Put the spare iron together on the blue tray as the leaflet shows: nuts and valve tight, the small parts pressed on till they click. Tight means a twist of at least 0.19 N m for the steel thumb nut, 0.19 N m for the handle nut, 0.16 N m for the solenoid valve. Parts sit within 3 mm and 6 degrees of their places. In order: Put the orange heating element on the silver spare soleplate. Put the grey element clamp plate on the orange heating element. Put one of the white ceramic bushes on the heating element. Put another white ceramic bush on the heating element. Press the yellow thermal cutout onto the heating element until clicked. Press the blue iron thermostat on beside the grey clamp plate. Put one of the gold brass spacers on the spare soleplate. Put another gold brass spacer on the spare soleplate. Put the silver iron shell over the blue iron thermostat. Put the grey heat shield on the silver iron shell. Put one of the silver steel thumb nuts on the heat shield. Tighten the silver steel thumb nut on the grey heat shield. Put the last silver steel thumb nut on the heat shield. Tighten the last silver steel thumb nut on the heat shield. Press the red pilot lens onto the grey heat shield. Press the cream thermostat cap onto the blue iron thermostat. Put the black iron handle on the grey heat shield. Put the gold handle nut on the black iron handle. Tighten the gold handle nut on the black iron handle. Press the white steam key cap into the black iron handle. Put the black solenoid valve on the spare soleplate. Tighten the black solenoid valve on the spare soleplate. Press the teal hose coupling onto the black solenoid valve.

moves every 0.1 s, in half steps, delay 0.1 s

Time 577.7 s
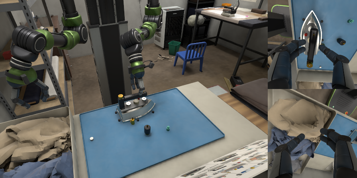C536 R398599366501600500569499573041t500470645i512529647m488529646e419565462 L499619402500600499532500405035t500527645i512475646m488474646e525565500

hold
hold
hold
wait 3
L500508502
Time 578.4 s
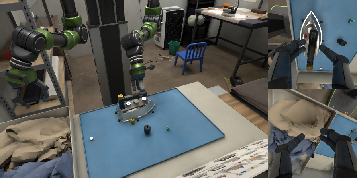C536 R398599366501600500569499573041t500470645i512529647m488529646e419565462 L499619402500600499532500405035t500527645i512475646m488474646e525565501

L498516500
L498522500
L498522502
L500518504
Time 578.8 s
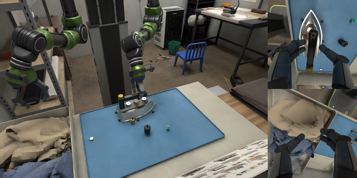C536 R398599366501600500569499573041t500470645i512529647m488529646e419565462 L499623402500600499532500405035t500527645i512475646m488474646e525565500

L500512504
hold
L500502502
hold
